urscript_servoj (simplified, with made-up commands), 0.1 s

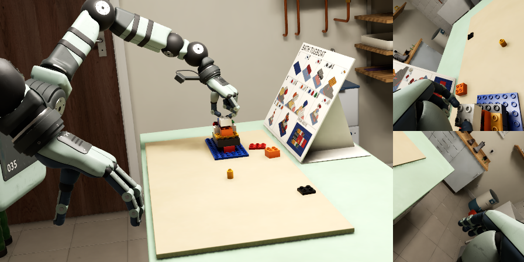R joints 158 69 53 103 77 -15 -68, 463 -371 213, 0 0 -100, 98 21 0, 81, tips 13 -10 103, 18 89 104, 3 89 105, -11 90 102. L joints 162 42 -30 88 -16 -39 -62, 474 491 112, 0 0 -100, -91 42 0, 16, tips 14 -19 91, 14 -58 92, 5 -38 53, -8 -36 47. Torso joints 603. Base. Camera 748 -957 490, -23 94 -27, 97 22 -8
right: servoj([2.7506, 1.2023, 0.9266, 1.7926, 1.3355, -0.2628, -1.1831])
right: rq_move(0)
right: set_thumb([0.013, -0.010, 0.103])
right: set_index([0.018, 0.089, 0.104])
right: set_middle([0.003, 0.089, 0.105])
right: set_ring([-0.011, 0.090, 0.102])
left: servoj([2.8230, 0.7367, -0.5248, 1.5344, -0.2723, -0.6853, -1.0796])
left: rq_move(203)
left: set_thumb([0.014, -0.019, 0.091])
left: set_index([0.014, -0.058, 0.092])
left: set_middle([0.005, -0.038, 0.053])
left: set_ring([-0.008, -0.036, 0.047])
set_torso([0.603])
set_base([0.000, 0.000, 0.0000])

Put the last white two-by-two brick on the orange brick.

left: servoj([2.8193, 0.7588, -0.5161, 1.5281, -0.2653, -0.6852, -1.0906])
left: rq_move(251)
left: set_thumb([0.015, -0.031, 0.087])
left: set_index([0.016, -0.046, 0.087])
left: set_middle([0.005, -0.038, 0.054])
set_base([0.000, 0.000, -0.0001])
